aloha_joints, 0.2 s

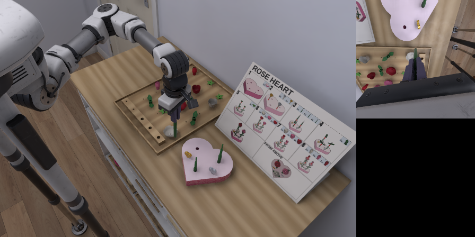R joints -10 95 84 123 82 92 -17, 490 -314 180, -1 0 -100, -100 10 1, 7. Torso joints 690. Base. Camera 3 -637 858, 55 35 -76, 54 -84 0
[-0.182, 1.657, 1.469, 2.146, 1.436, 1.609, -0.303, 0.06, 0.690, 0.000, 0.000, 0.000]

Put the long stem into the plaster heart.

[-0.051, 1.664, 1.493, 1.990, 1.453, 1.599, -0.278, 0.00, 0.690, 0.000, 0.000, 0.000]
